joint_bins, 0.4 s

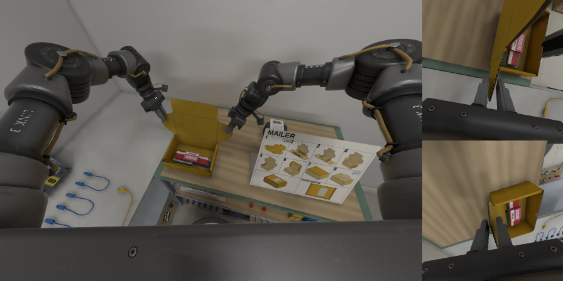R joints 97 24 -113 94 -47 13 -90, 550 -91 201, -2 39 -92, -96 26 13, 16. L joints 96 15 -128 49 -62 51 -154, 633 224 201, -21 -32 -92, -96 27 13, 16. Torso joints 827. Base. Head -1 54. Camera 123 -1 712, 58 -1 -81, -2 -100 0

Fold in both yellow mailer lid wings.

128 128 128 128 128 128 130 16 128 128 128 129 128 128 128 18 128 128 128 128 128 128
